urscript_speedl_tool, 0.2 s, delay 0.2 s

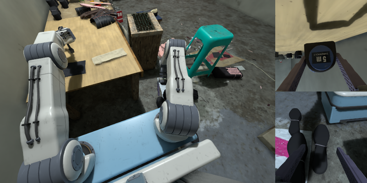R 220 711 428, 7 69 -72, -100 0 -10, 80. L -565 399 687, -73 41 55, -60 0 -80, 71. Camera 899, 0 84 54, 100 0 0

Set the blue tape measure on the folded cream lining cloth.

speedl(in_tool([0.000, 0.000, 0.000, 0.00, 0.00, 0.00]), a=5) # right
rq_move(0) # right
speedl(in_tool([0.001, -0.001, -0.005, 0.00, 0.00, 0.00]), a=5) # left
rq_move(60) # left
